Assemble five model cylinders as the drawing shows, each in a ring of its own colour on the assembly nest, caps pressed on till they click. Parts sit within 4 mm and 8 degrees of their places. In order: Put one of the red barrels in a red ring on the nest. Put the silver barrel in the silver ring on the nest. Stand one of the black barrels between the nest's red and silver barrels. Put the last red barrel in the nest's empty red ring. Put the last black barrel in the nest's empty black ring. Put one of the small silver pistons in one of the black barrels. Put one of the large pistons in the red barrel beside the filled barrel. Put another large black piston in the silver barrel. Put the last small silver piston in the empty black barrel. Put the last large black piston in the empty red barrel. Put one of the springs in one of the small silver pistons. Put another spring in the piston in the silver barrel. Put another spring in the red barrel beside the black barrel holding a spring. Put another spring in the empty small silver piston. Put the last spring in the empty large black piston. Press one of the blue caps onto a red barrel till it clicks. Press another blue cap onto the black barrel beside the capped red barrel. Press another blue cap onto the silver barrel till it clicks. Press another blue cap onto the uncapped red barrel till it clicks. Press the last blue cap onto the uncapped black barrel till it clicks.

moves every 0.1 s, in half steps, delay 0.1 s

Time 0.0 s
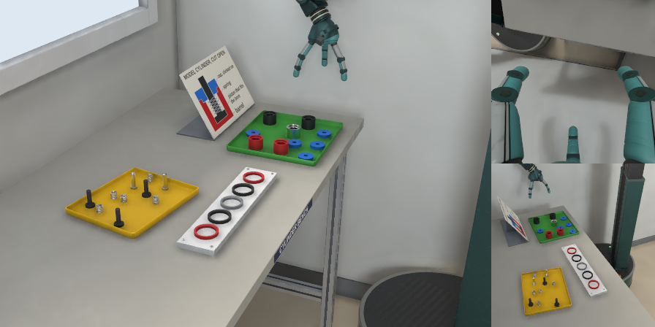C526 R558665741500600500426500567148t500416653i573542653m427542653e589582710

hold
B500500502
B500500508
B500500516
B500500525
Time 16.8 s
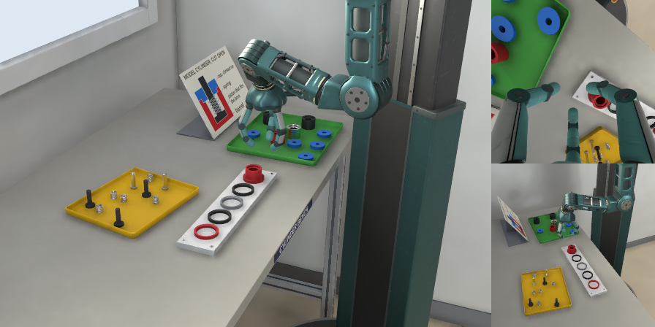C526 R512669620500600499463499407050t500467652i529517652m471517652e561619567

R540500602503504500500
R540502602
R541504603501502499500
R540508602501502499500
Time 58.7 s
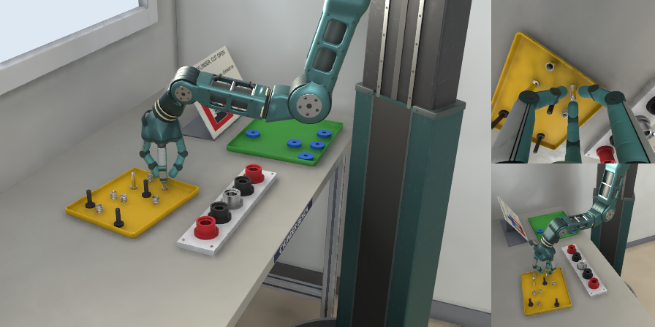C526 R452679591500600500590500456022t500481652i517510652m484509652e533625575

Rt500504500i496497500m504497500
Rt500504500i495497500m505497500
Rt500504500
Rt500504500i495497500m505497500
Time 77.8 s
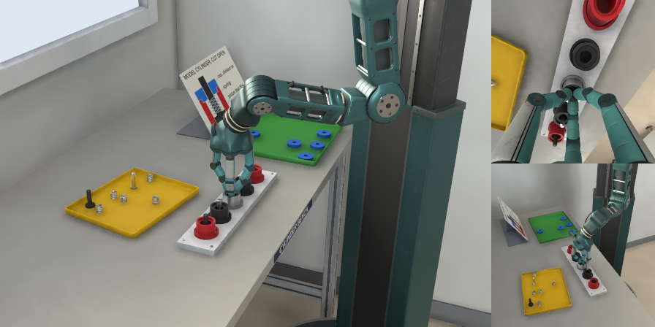C526 R492675570500600500582500443006t500489652i509505652m489506652e570625577

R500498500i501500500m499500500
R500498500t500498500i501501500m499501500
Rt500498500i502501500m498501500
Rt500497500i502501500m498501500
Rt500494500i506504500m495503500
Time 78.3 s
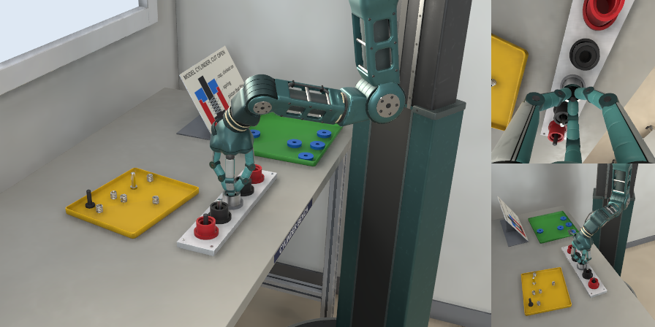C526 R492675570500600500582500443010t500487652i510506653m488507652e570625577

Rm496502500
hold
R500484500
R500462500
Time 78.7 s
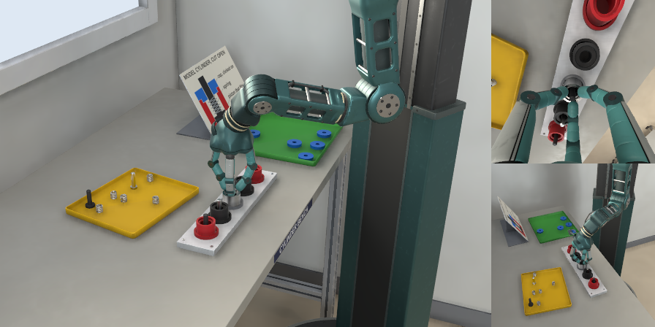C526 R492675570500600500582500443021t500481652i516509653m484509652e570625577

R484454504
R462462513
R435474523501502499500
R414484530501504499500
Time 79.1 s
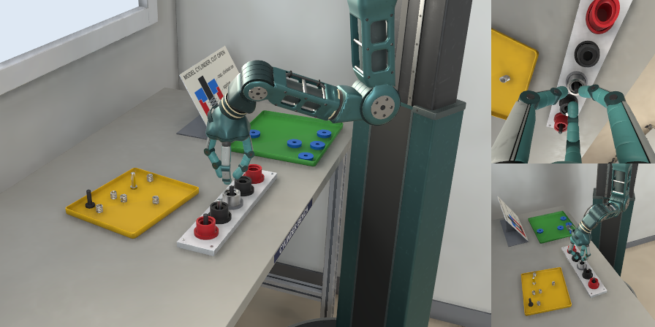C526 R489667571499600500582500443022t500481652i517510653m483510652e566626575

R401490534
R398496537500504500500
R397500539
R397504539500504500500
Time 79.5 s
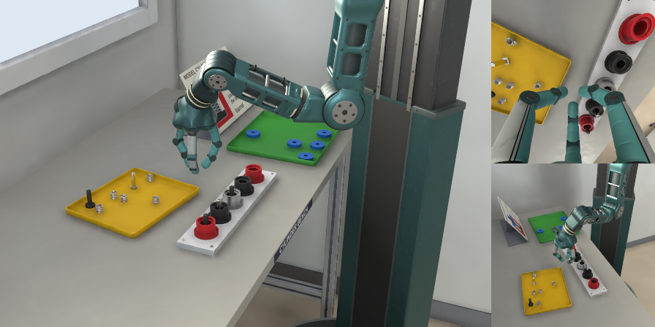C526 R469665578501600500581500441022t500481652i517510653m483510652e546627572

R397508539
R398512537500504503500
R405516533
R418518529
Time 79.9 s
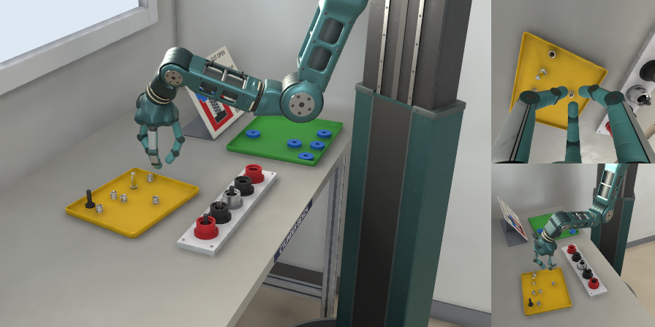C526 R448667586501600500579499439022t500481652i517510653m483510652e526623573

R438520523501502501500
R458522514
R477518506
hold
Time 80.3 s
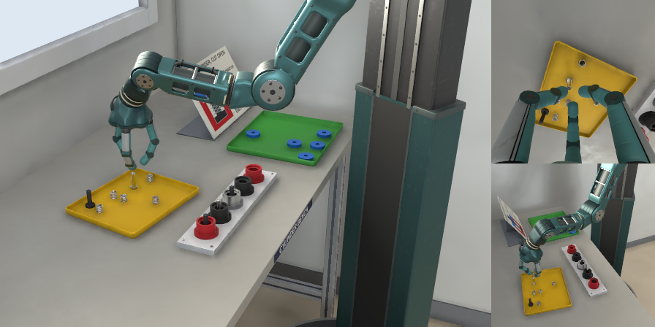C526 R434671592501600500579499438022t500481652i517510653m483510652e513617575

hold
hold
R500516500
R500532500
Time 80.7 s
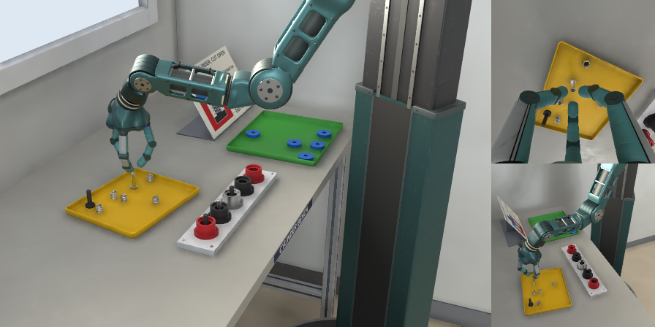C526 R433672592500600500579500438022t500481652i517510653m483510652e513617575

R501534499
R501526499
R500514500
hold
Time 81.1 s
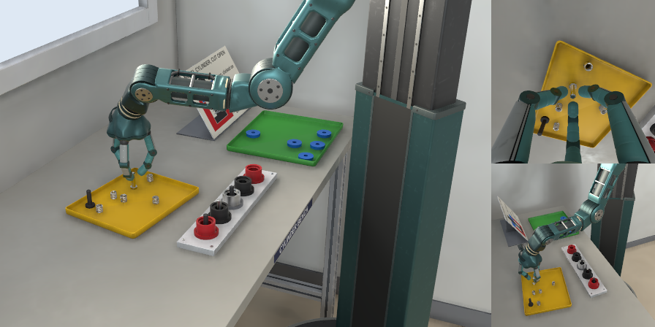C526 R433678592500600500579500438022t500481652i517510653m483510652e513617575

hold
hold
Rt500504500i495497500m504498500
R500502500
Rt500505500m504497500
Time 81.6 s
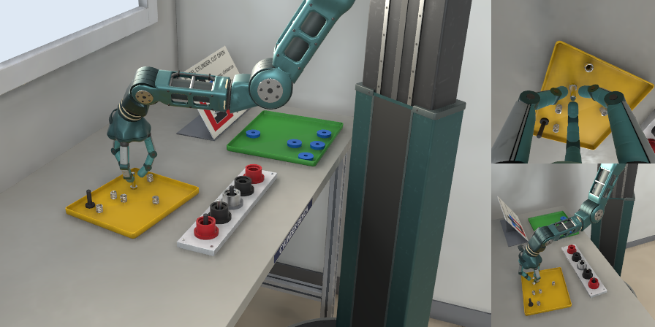C526 R433678592500600500579500438021t500482652i516509653m484509652e513617575

Rt500505500i495497499m505497500
Rt500504500i495497500
Rt500504500i495497500m505497500
Rt500501500i499499499m502499499
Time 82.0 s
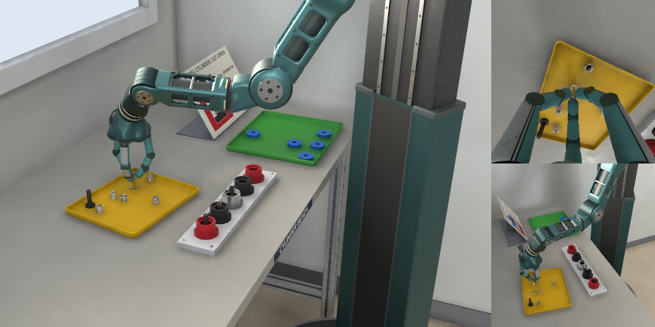C526 R433679592500600500579500438009t500488652i510506653m489507653e513617575

Rt500504498i495497496m506497496
Rt500507496i491495494m509494494
Rt500509495i489493493m511493493
R500496500t500508496
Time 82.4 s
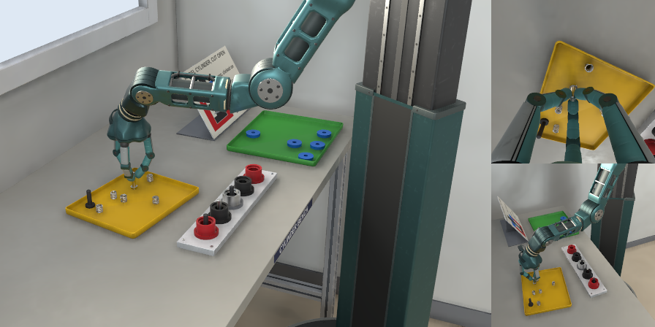C526 R433679592500600500579500438006t500489652i509505652m490506652e513617575

R501480499
R504464499500502500500
R523458497500506500500
R547460496500508500500
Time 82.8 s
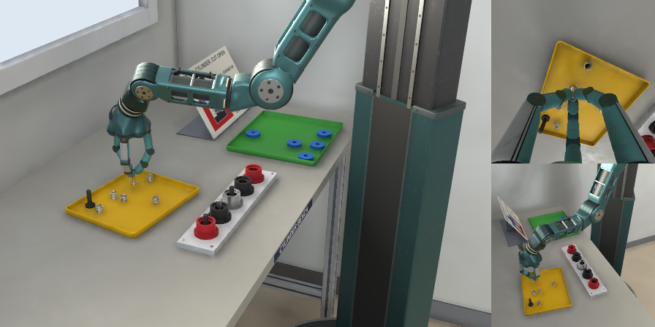C526 R433675592500600500578500438005t500489652i509505652m490506652e513617575

R578466493500514500500
R598470490500518500500
R609476490499520499500
R612480490499520499500
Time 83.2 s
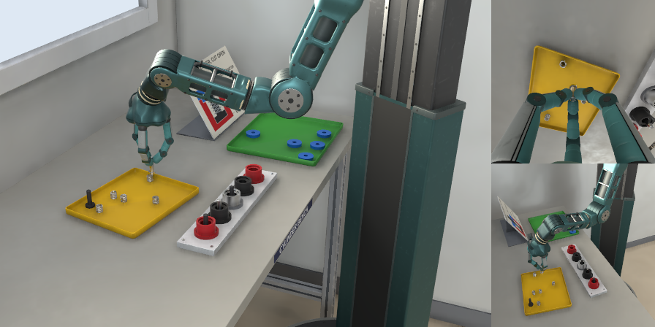C526 R447667590499600500572501431005t500489652i509505652m490506652e526623574

R612484490500520497500
R613488488500522497500
R613492488500522497500
R613496491500522497500
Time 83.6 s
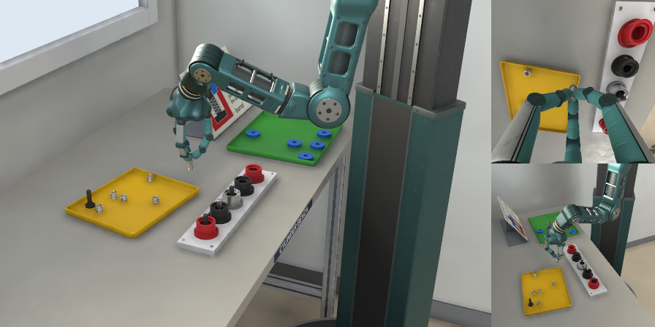C526 R471664588499600500561500421005t500489652i509505652m490506652e545627572

R605502491500520497500
R590508491500516497500
R566514493501512499500
R542516497500508500500
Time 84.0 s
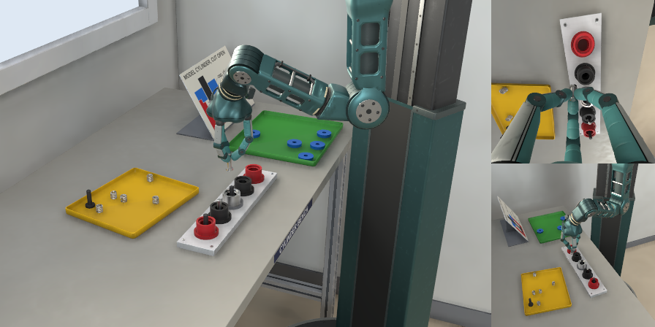C526 R492663585500600500550500413005t500489652i509505652m490506652e564626573

R521512499
hold
hold
hold
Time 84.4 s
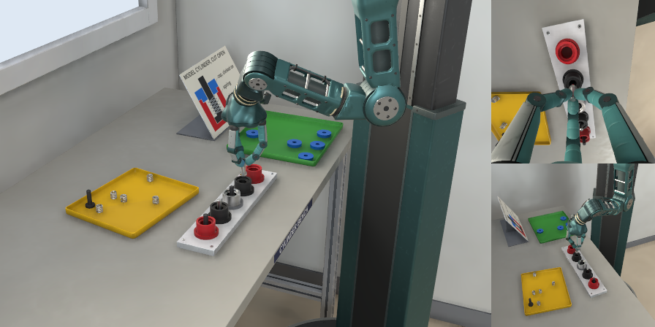C526 R498666585499600500546500411005t500489652i509505652m490506652e570625573

R499508499
R499516499
R500524500
R499530501
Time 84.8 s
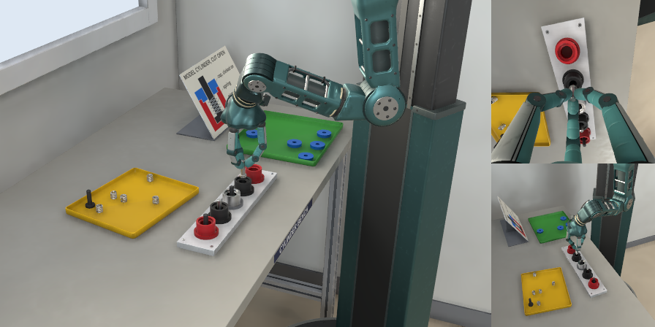C526 R498667585500600500546500411005t500489652i509505652m490506652e570625573

R500536500
R500536500
R500524500
R500510500
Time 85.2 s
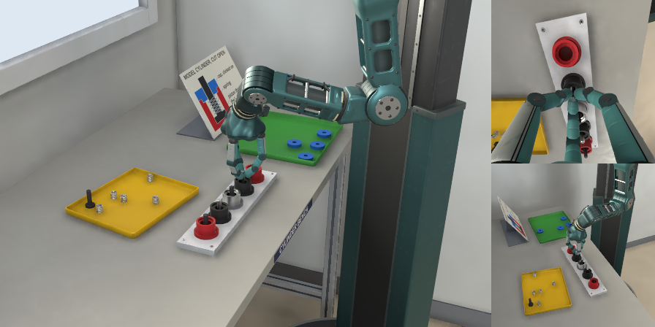C526 R498674585500600500547500411005t500489652i509505652m490506652e572625573

hold
hold
R500498500t500504498i494497497m505497497
Rt500501500i499500500m501500500
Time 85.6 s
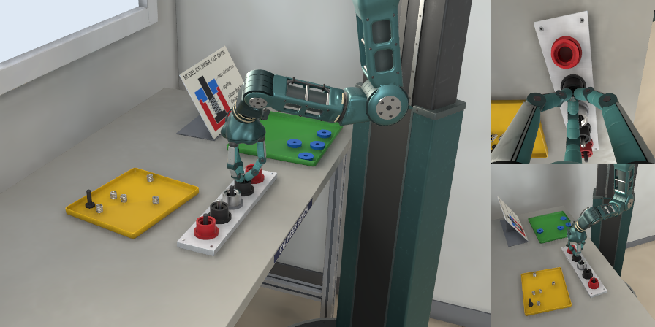C526 R498676585500600500547500411005t500489652i509505652m490506652e572625573

R500498500t500499500i501500500m499500500
R500498500t500498500i501501500m499501500
Rt500498499i502501499m498501499
Rt500497499i502501499m498501499
Rt500494500i506503500m495503500
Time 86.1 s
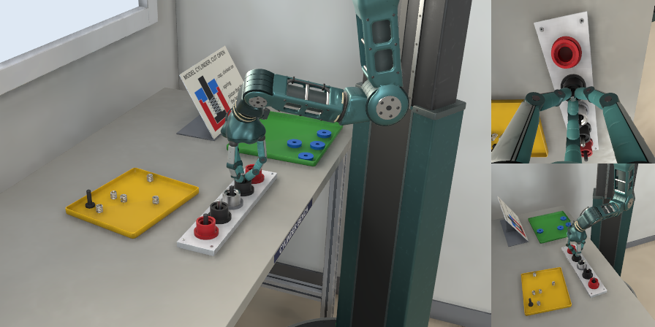C526 R498675585500600500547500411010t500487652i511506652m488507652e572625573

hold
R500496500
R500480500
R497460500
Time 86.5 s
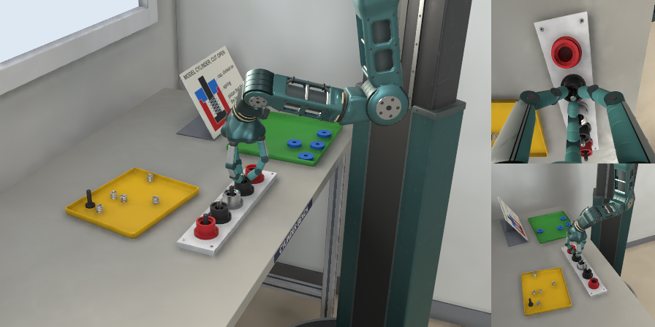C526 R498675585500600500547500411021t500481652i516509652m484509652e572625573

R479458496500494500500
R455466492500488500500
R425478488500482497500
R405486482500478497500
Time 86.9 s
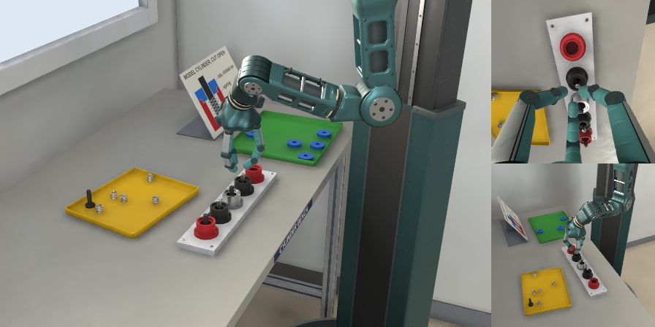C526 R494667584499600500550500413022t500481652i517510652m483510652e567626573

R392490481500474500500
R391494479499472501500
R392496481499472501500
R392498481501472501500
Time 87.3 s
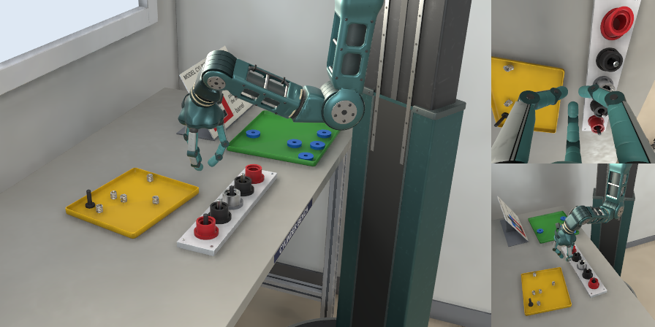C526 R472665580501600500565499424022t500481652i517510652m483510652e546627572

R391500482501472501500
R390504481499472501500
R390506481499472501500
R390508481500472503500
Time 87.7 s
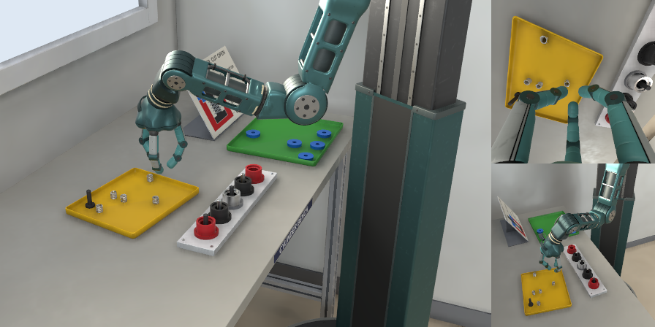C526 R450665577501600500579499439022t500481652i517510652m483510652e527623570

R392510481500472503500
R395512481499472501500
R402516482499474501500
R414518485500478503500
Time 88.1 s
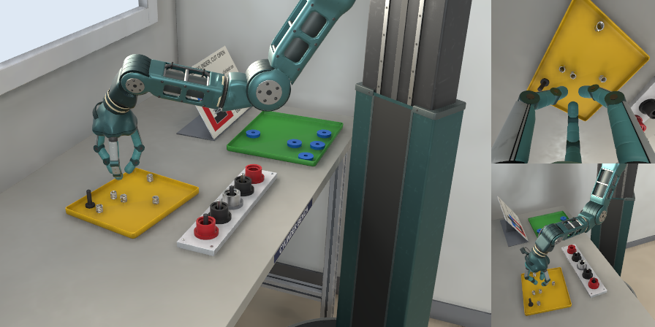C526 R427667573501600500590499456022t500481652i517510652m483510652e508614569

R436520487500484503500
R458520492500490503500
R479514496499494504500
R493506499
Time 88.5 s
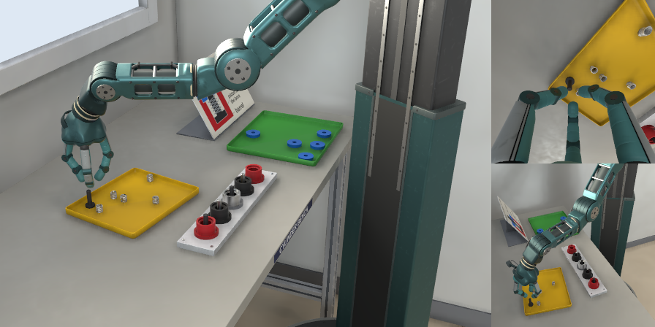C526 R413671570501600501595499467022t500481652i517510652m483510652e494603568

R500502500499500501500
hold
R500500500
R500502500
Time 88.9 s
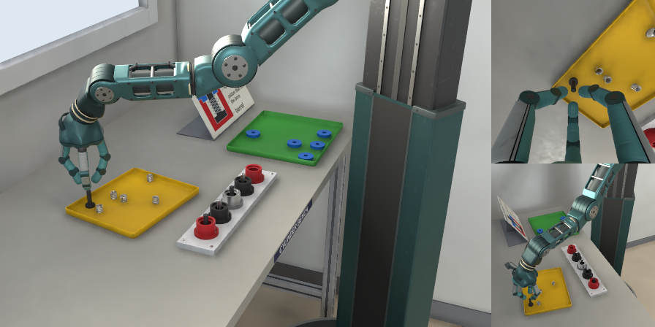C526 R412672570500600500595500468022t500481652i517510652m483510652e493603569

R501514499
R503528500
R500532500
R500526500
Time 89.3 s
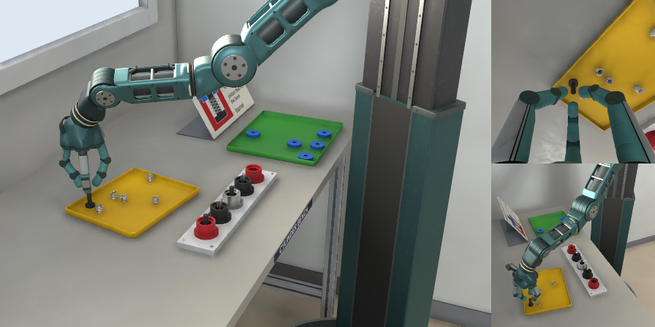C526 R412675570500600500595500468022t500481652i517510652m483510652e493602569

R500516500
hold
hold
hold
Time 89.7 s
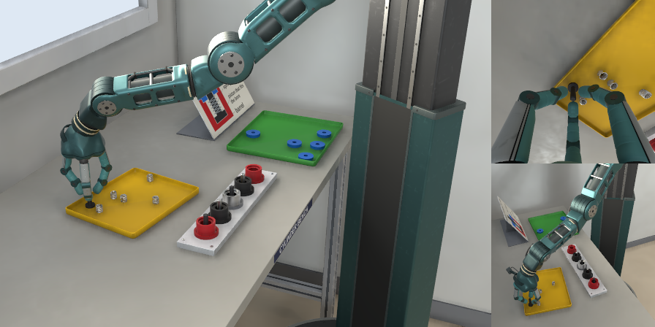C526 R412679570500600500595500468022t500481652i517510652m483510652e491601569

Rt500504500i496498500m504498500
R500502500
Rt500504500i496498500m504498500
Rt500504500i495497500m504497500
Rt500504500m504498500
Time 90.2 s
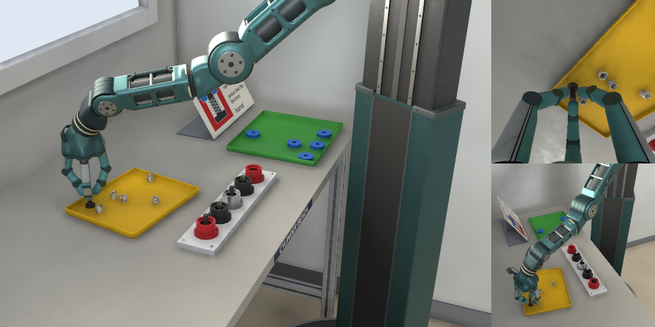C526 R412679570500600500595500468014t500485652i513508653m487508652e491601569

Rt500504500i495497500m504498500
Rt500504500i495497500m505497500
Rt500501499i497498498m503498498
Rt500504497i493496495m507496495
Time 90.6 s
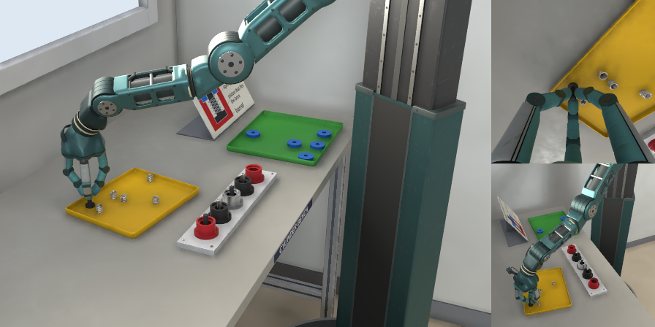C526 R412679570500600500595500468007t500488653i510506653m489506653e491601569

Rt500507495i489494492m511494492
R500498500t500508496
R500480500i490494494m510494494
R504462501
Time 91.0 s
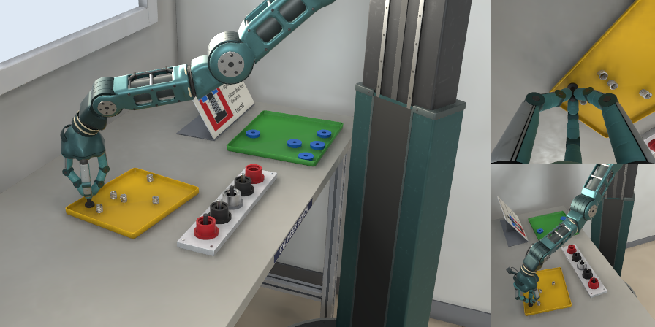C526 R412679570500600500595500468005t500489651i509505652m490506652e491601569

R521460507500502500500
R547466515501506499500
R572472524501510499500
R589476529500512500500
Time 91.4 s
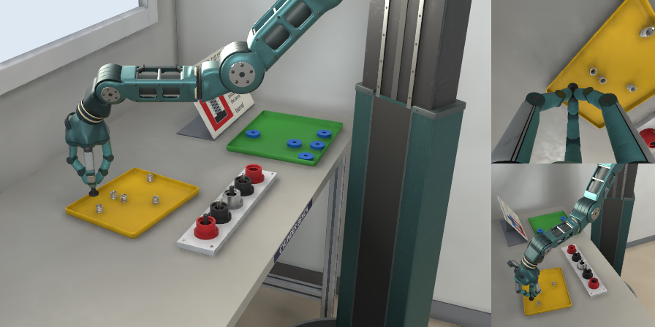C526 R416671572500600500594500467005t500489652i509505652m490506652e499608569

R601482535500512500500
R605484536500514497500
R606486535500514497500
R603488535500514497500
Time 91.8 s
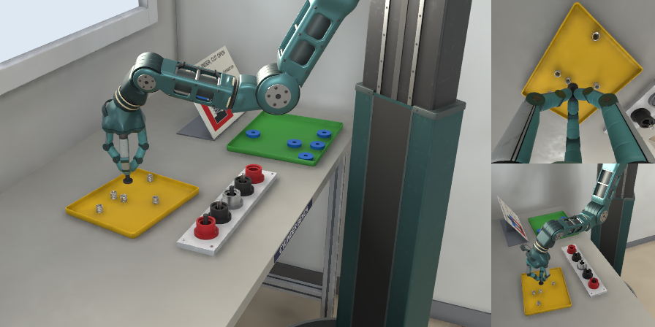C526 R436667578499600500591501458005t500489652i509505652m490506652e518620572

R603490535500514497500
R603492535501514499500
R605494536501514499500
R605494536500514497500
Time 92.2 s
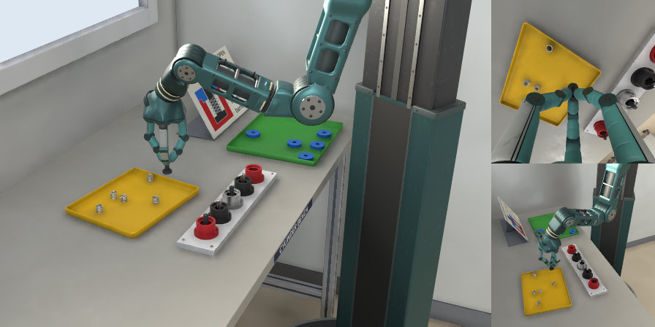C526 R457664585499600500586501450005t500489652i509505652m490506652e536625573

R606496535500514497500
R605498534501514499500
R603500535501514499500
R601502535501514499500
